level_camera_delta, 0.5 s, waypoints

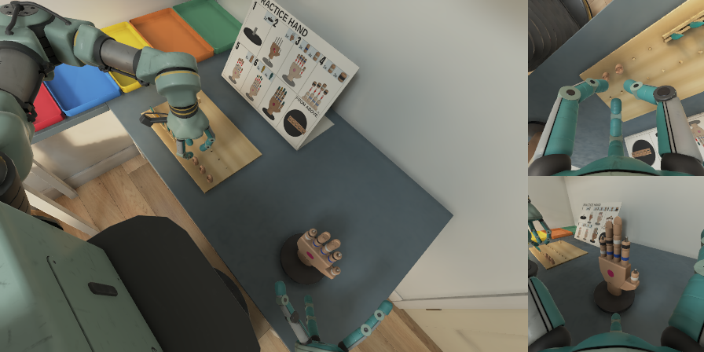R 178 526 33, 16 0 99, 86 50 -14, 142, tips 0 -109 127, 96 55 129, -96 55 129. L -123 586 385, 0 100 -1, -61 1 79, 27, tips 0 21 146, 18 -11 146, -19 -10 147. Base. Camera 690, 10 88 46, 99 -11 0

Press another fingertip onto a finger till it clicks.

R500500500t500500500i500500500m500500500 L492544506500500500500t500500500i500500500m500500500 B500500500
